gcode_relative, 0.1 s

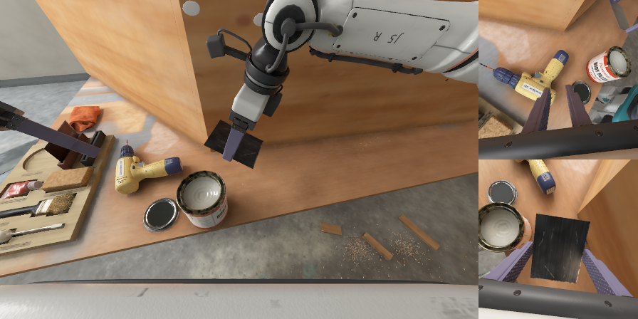R 440 8 1075, 14 27 -95, 94 -35 4, 99. L 401 356 1079, 12 -54 -83, -50 -75 42, 30. Base. Head 0 51. Camera 146 0 1365, 62 0 -78, 0 -100 0

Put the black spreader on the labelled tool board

T1 G91 G1 X1.3 Y20.0 Z9.8 A3.1 B0.4 C-4.8 S93.6
T2 G91 G1 X-0.4 Y-14.4 Z8.4 A-2.9 B1.1 C4.0 S30.1
